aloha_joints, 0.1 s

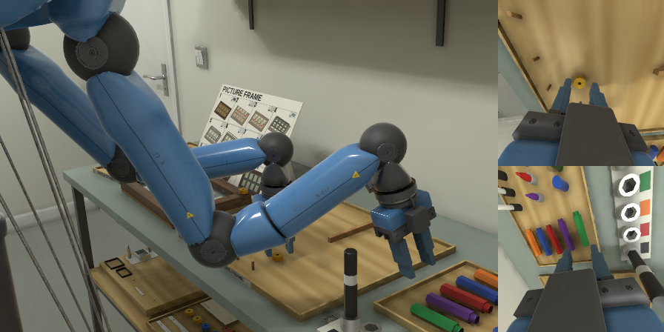R joints 43 19 106 0 -109 61, 445 -551 974, 21 -19 -96, -95 21 -25, 38. L joints -49 35 65 0 -101 110, 444 -207 890, 0 0 -100, 88 -48 0, 37. Torso joints 703. Base. Camera -361 -1065 1470, 62 72 -31, 75 -66 -5
[-0.861, 0.618, 1.134, -0.002, -1.756, 1.927, 0.40, 0.746, 0.330, 1.855, 0.004, -1.901, 1.064, 0.40, 0.703, 0.000, 0.000, 0.000]

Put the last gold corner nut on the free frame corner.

[-0.860, 0.617, 1.128, -0.002, -1.749, 1.925, 0.40, 0.745, 0.330, 1.855, 0.003, -1.901, 1.064, 0.40, 0.703, 0.000, 0.000, 0.000]
